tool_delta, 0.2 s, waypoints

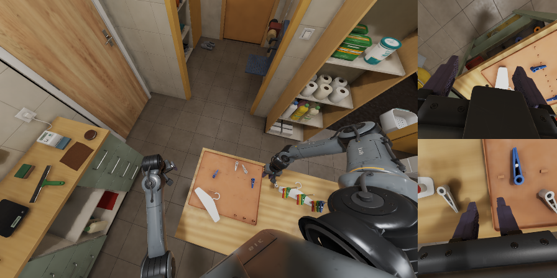R 388 955 157, -5 98 -21, -98 0 22, 33. L -232 775 144, 0 100 0, 86 0 51, 94. Base. Camera 1042, 0 91 41, 100 0 0

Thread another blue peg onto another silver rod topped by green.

R505548510499502503500 L500500500500500500500 B500500501
